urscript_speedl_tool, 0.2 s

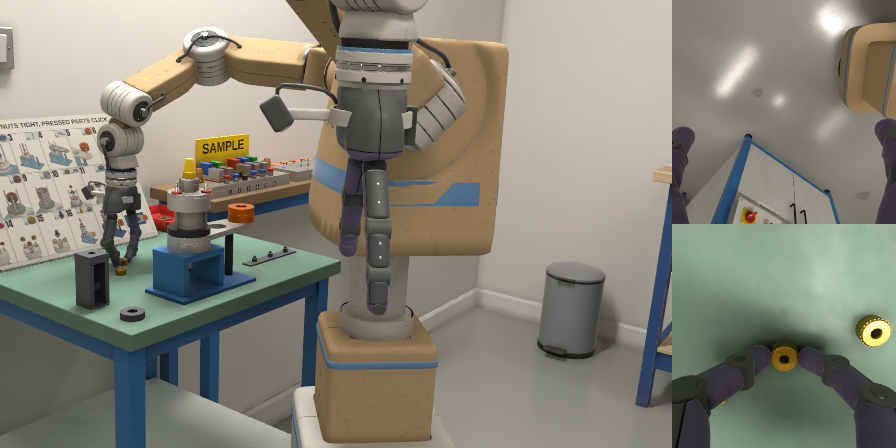R -402 457 1481, 0 100 0, 36 0 93, 18, tips 0 -17 146, 0 18 147. L 31 188 617, 0 100 0, -13 0 99, 126, tips 0 75 146, 0 -74 147. Base. Camera 473, 1 24 97, 100 -5 0

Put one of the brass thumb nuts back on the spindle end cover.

speedl(in_tool([0.000, 0.000, 0.000, 0.00, 0.00, 0.00]), a=5) # right
rq_move(250) # right
set_thumb([0.000, -0.008, 0.001]) # right
set_index([0.000, 0.000, 0.000]) # right
speedl(in_tool([0.000, 0.000, 0.000, 0.00, 0.00, 0.00]), a=5) # left
rq_move(0) # left
set_thumb([0.000, 0.000, 0.000]) # left
set_index([0.000, 0.000, 0.000]) # left
set_base([0.000, 0.000, 0.00])
